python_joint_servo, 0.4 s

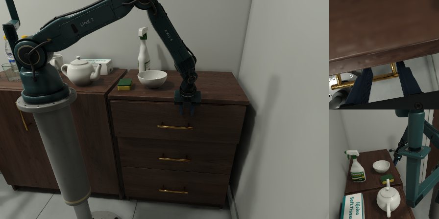R joints 27 61 92 -21 18 -64, 508 -158 141, 25 25 -94, 71 -71 0, 39. Camera -82 -727 591, 55 69 -47, 78 -63 0
arm.servo_j([0.479, 1.072, 1.610, -0.359, 0.323, -1.124])
arm.gripper.move(0.039)

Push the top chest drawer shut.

arm.servo_j([0.463, 1.079, 1.597, -0.370, 0.319, -1.105])
arm.gripper.move(0.040)
